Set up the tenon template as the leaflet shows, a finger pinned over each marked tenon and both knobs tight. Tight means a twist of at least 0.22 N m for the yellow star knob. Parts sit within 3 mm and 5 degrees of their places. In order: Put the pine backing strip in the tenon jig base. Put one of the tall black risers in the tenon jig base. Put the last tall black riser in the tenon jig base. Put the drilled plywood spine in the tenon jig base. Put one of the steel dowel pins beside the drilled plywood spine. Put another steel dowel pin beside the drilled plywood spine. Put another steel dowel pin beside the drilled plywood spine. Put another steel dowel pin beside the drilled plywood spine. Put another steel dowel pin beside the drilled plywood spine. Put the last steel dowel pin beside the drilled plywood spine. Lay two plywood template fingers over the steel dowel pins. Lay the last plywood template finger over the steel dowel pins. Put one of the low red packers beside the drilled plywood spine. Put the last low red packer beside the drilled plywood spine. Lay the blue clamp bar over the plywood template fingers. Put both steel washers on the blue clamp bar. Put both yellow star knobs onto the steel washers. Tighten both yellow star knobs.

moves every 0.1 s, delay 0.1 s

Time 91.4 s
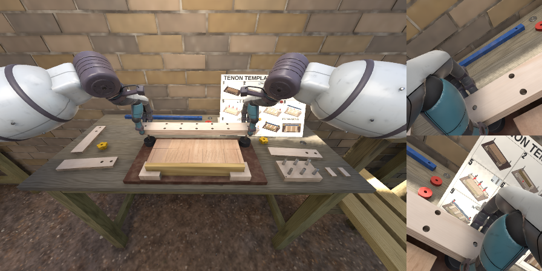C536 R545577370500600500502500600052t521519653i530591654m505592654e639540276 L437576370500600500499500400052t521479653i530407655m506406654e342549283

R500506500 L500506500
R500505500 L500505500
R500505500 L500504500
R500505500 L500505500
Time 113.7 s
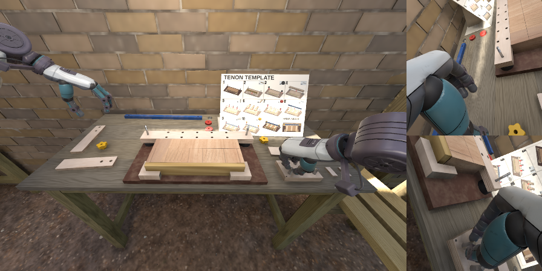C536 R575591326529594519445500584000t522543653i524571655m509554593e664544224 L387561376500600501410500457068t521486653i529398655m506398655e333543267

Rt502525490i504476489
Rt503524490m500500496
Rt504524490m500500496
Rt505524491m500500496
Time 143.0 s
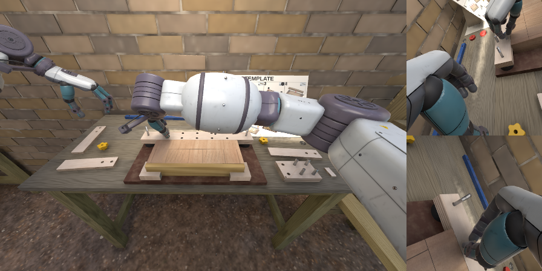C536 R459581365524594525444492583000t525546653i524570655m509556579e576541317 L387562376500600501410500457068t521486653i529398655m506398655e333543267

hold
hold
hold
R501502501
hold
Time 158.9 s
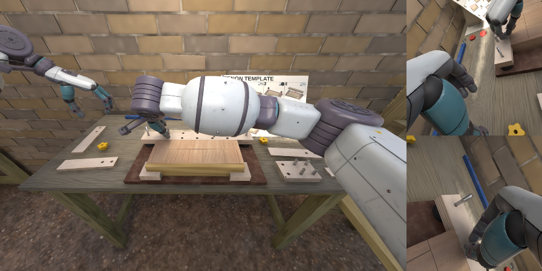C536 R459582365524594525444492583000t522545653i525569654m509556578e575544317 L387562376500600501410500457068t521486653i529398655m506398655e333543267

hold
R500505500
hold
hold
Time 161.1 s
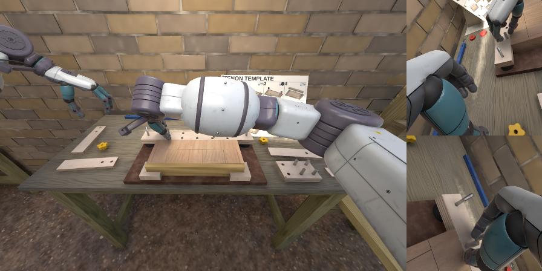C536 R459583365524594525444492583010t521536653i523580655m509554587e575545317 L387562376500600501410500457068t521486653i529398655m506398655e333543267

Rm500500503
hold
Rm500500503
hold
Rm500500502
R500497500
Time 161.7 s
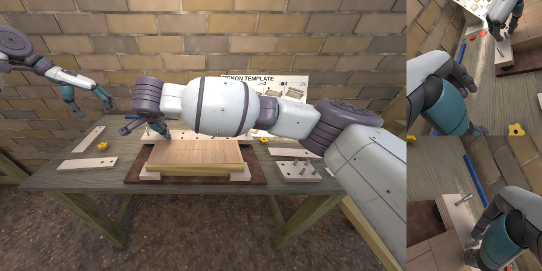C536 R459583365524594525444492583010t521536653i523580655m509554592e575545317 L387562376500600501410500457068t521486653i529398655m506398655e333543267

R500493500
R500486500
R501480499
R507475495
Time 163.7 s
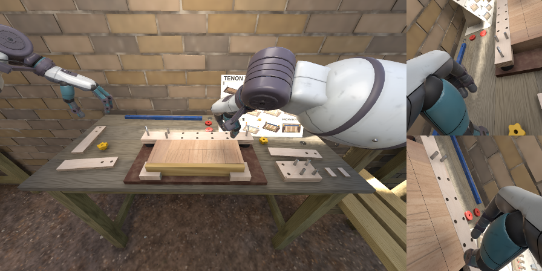C536 R526568349526593526444492583010t522536653i523580655m509554592e635541281 L387562376500600501410500457068t521486653i529398655m506398655e333543267

R546499492e533501460
R545500490e532501458
R545500489e530501456
R544501487e528500455
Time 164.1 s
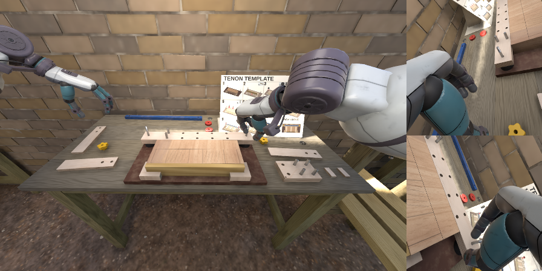C536 R544568345526593526444493583010t522536653i523580655m509554592e648541263 L387562376500600501410500457068t521486653i529398655m506398655e333543267

R542502485e526501454
R541505482e524501451
R542506481e522500448
R541509480e520500446
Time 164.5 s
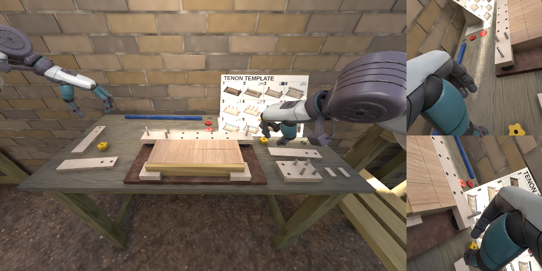C536 R562570337526593526444493583010t522536653i523580655m509554592e659541243 L387562376500600501410500457068t521486653i529398655m506398655e333543267

R540511480
R538513481
R537518482
R532522486
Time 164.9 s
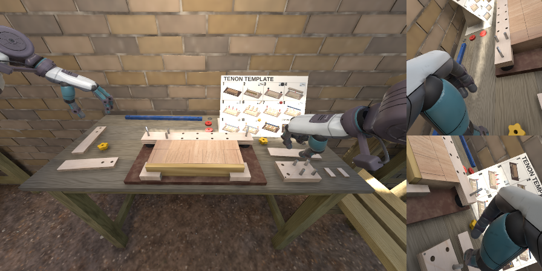C536 R578576330526593526444493583010t522536653i523580655m509554592e665542220 L387563376500600501410500457068t521486653i529398655m506398655e333544267

R525526489
R516529493
R509528497
R503524500
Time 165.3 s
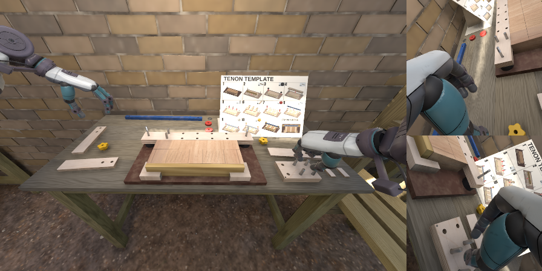C536 R585587326526593525444493583010t522536653i523580655m509554592e666543209 L387563376500600501410500457068t521486653i529398655m506398655e333544267

R501520501
R500514500
R500509500
hold
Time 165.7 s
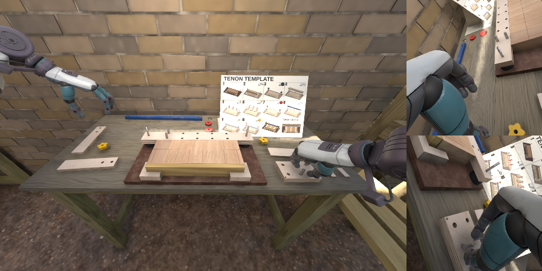C536 R586593326526593525444493583010t522536653i523580655m509554592e666545209 L387563376500600501410500457068t521486653i529398655m506398655e333544267

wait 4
Rt500503500i500498500
Rt500504500i501496500
Rt500504500
Rt500504500i501496500
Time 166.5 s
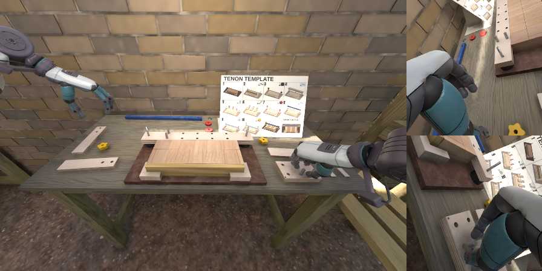C536 R586593327526593525444493583006t522539653i524577655m509554592e666545209 L387563376500600501410500457068t521486653i529398655m506398655e333544267

Rt500504500i500496500
hold
Rt500504500i500496500
Ri500496500
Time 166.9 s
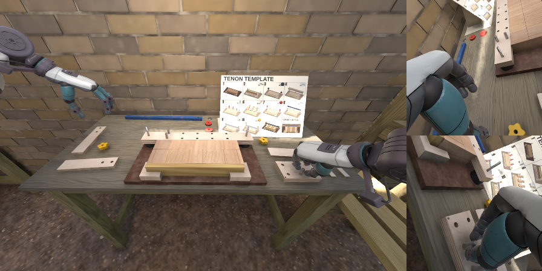C536 R586593327526593525444493583000t522543653i524573655m509554592e666545209 L387563376500600501410500457068t521486653i529398655m506398655e333544267

Rt500504500
Rt500505498i501494498m500500499
Rt501513495i502488495m500500496
Rt502519493i503482493
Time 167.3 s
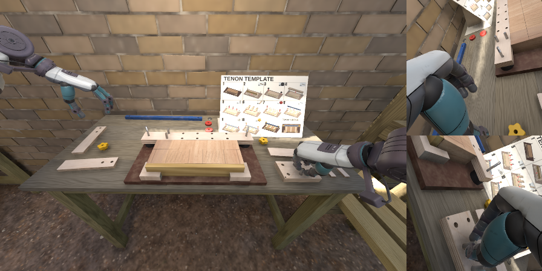C536 R586593327526593525444493583000t522545653i524571655m509554592e666545209 L387563376500600501410500457068t521486653i529398655m506398655e333544267

Rm500500496
Rm500500496
Rm500500496
Rm500500496
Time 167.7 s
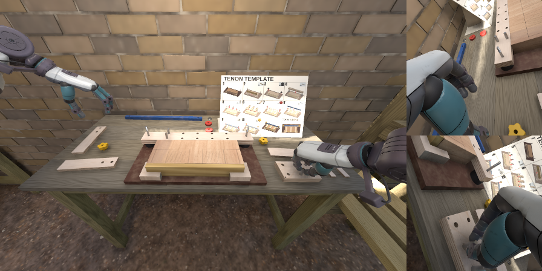C536 R586593327526593525444493583000t520546652i524570654m509554586e666545209 L387563376500600501410500457068t521486653i529398655m506398655e333544267

hold
Rt504518494m500500496
R500499499
R500498499
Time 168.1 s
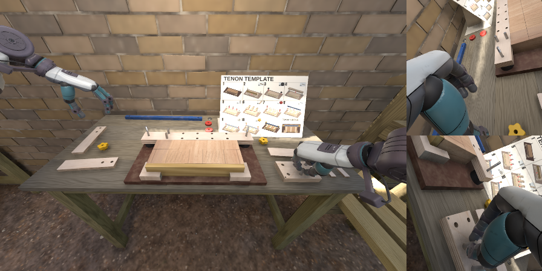C536 R586593326526593525444493583000t521546653i524570654m509554581e666545209 L387563376500600501410500457068t521486653i529398655m506398655e333543267

R500496500m500501498
R500491500
R499483500
R497474500
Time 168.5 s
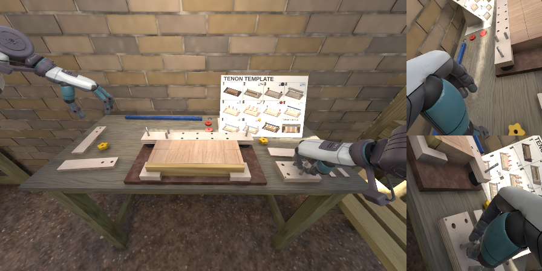C536 R586590326526593525444493583000t521546653i524570654m509555579e666544209 L387563376500600501410500457068t521486653i529398655m506398655e333544267

R494467502
R486464506e498493522
R476466510e496493535
R467472514
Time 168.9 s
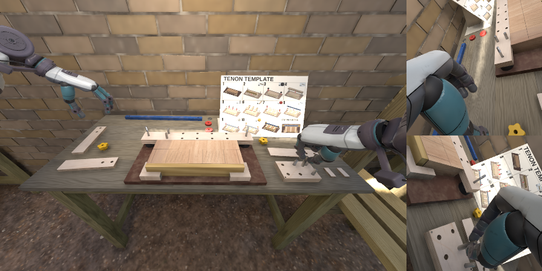C536 R580576329526593526444492583000t521546653i524570654m509555579e665541217 L387563376500600501410500457068t521486653i529398655m506398655e333544267

R462480517
R459485519
R458488520e482498558
R458491520
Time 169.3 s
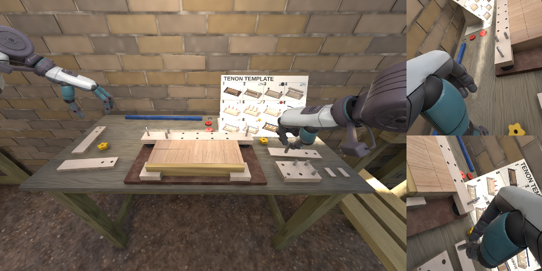C536 R564568336526593525444493583000t521546653i524570654m509555579e659541240 L387562376499600501410500457068t521486653i529398655m506398655e333543267

R458493521t505518494m500500499
R457495521
R458497520e473497549
R459498520e472496545
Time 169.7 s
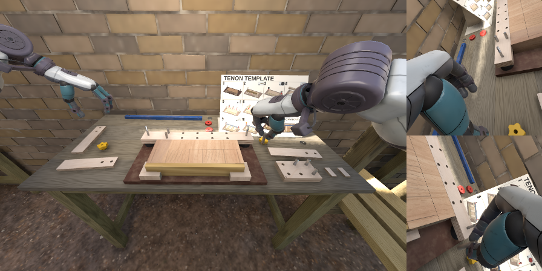C536 R546566344526593525444493583000t521546653i524570654m509555579e649540262 L387562376499600501410500457068t521486653i529398655m506398655e333543267

R459500521e470498543
R459501523e468500542
R459502525e466501540
R459500526e465499538
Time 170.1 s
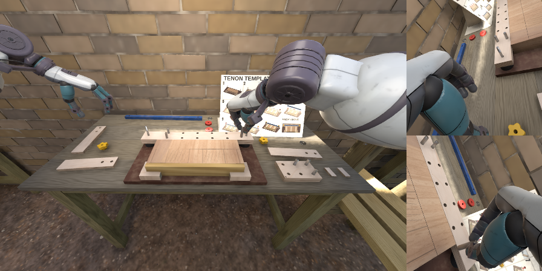C536 R529566354526593525445493583000t521546653i524570654m509555579e636540280 L387562376499600501410500457068t521486653i529398655m506398655e333543267

R459500525e464498535
R460501524e464500533
R460500525e464499530
R461502523e464500528
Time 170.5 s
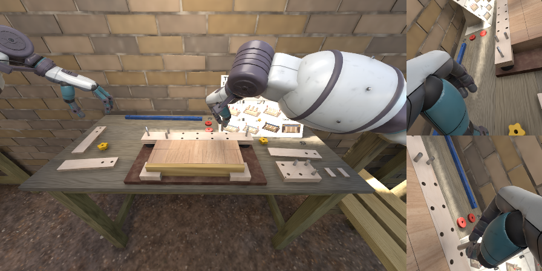C536 R513567365526593524445494583000t521546653i524570654m509555579e621539295 L387563376499600500410500457068t521486653i529398655m506398655e333544267

R461501521e465499525
R464506515e468502521
R470508512e474503516
R477512508
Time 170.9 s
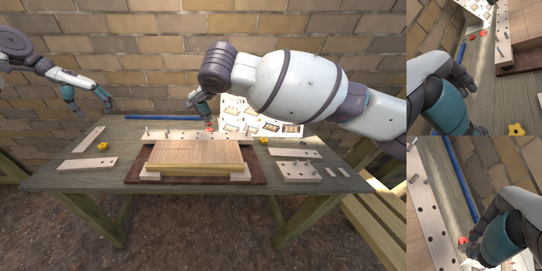C536 R498568372526593525445494583000t521546653i524570654m509555579e607539304 L387562376500600501410500457068t521486653i529398655m506398655e333543267

R483512506
R488509504
R492505502
R496503501
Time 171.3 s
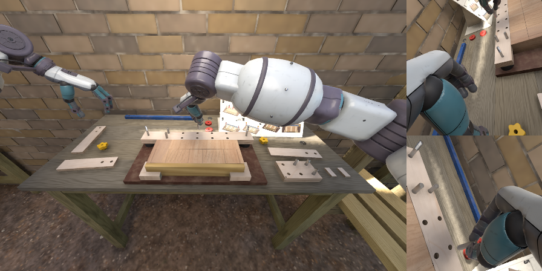C536 R492572374526593525444493583000t521546653i524570654m509555579e602541307 L387562376500600501410500457068t521486653i529398655m506398655e333543267

R499503500
R500504500
R500504500
R500504501
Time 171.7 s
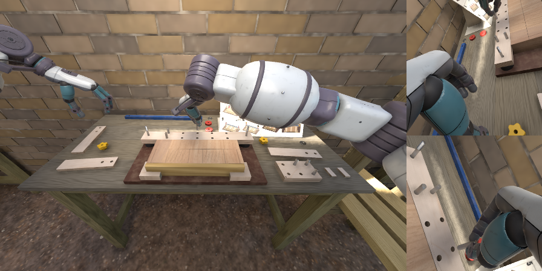C536 R492574374526593525444493583000t521546653i524570654m509555579e602542307 L387562376500600501410500457068t521486653i529398655m506398655e333543267

R500504500
R500503500
Rt506518494
hold
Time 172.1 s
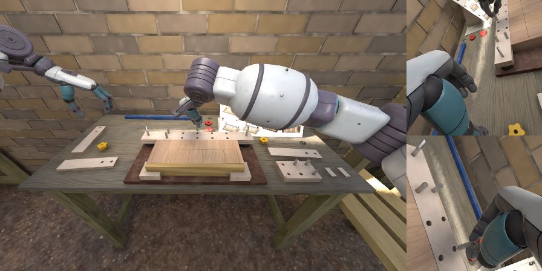C536 R492575374526593525444493583000t522546653i524570654m509555579e602543307 L387562376500600501410500457068t521486653i529398655m506398655e333543267

hold
hold
hold
hold
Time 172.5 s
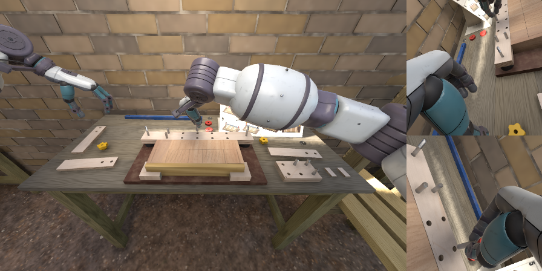C536 R492575374526593525444493583000t523546653i524570654m509555579e602543307 L387562376500600501410500457068t521486653i529398655m506398655e333543267

R500501499
R501503499
R501504498
R500503499
R500502499
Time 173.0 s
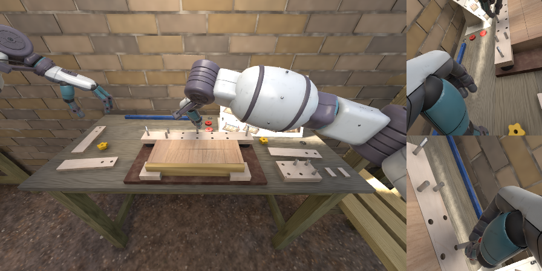C536 R492576374526593525444493583000t523546653i524570654m509555579e602544306 L387562376500600501410500457068t521486653i529398655m506398655e333543267

hold
hold
Rt503518494
hold
hold
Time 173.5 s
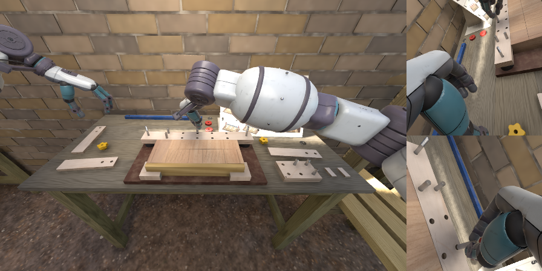C536 R492576373526593525444493583000t523546653i524570654m509555579e602544306 L387562376500600501410500457068t521486653i529398655m506398655e333543267

hold
R499500500
R499501500
hold
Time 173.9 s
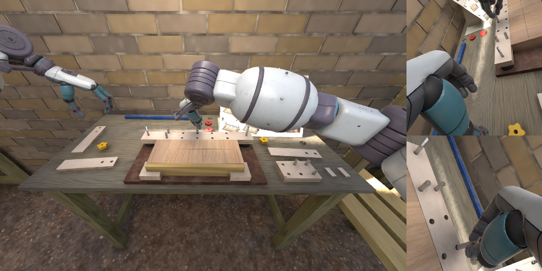C536 R492576373526593525444493583000t522546653i524570654m509555579e602544306 L387562376500600501410500457068t521486653i529398655m506398655e333543267

R500502500
R500502500
R500503499
R499503500
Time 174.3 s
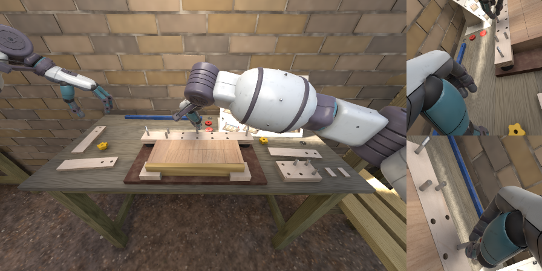C536 R492577373526593525444493583000t522546653i524570654m509555579e602545306 L387562376500600501410500457068t521486653i529398655m506398655e333543267

R499503500
R500504500
R500505499
R500506500
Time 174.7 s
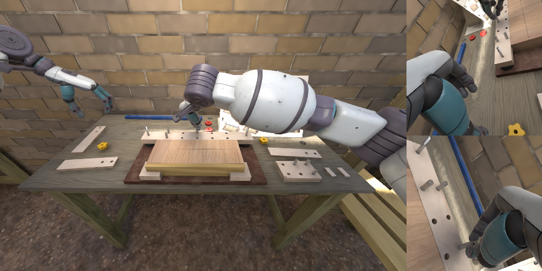C536 R491578373526593526444493583000t522546653i524570654m509555579e602545307 L387562376500600501410500457068t521486653i529398655m506398655e333543267

R500508500e501500499
R500500501500500500500
R500500500
Rt505517494i503483494
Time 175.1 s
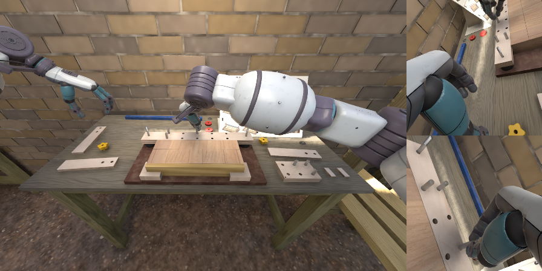C536 R491578373526593526444492583000t522547652i525569654m509555579e602545306 L387563376500600501410500457068t521486653i529398655m506398655e333544267

hold
hold
hold
R501499500499500500500
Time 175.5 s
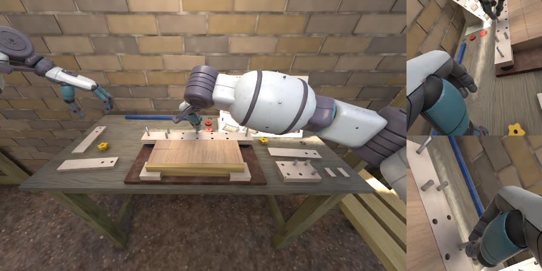C536 R491578373526593526444492583000t523547653i525569654m509555578e602545306 L387563376500600501410500457068t521486653i529398655m506398655e333544267

hold
R503499501500500502500
R504499502501500503500
hold
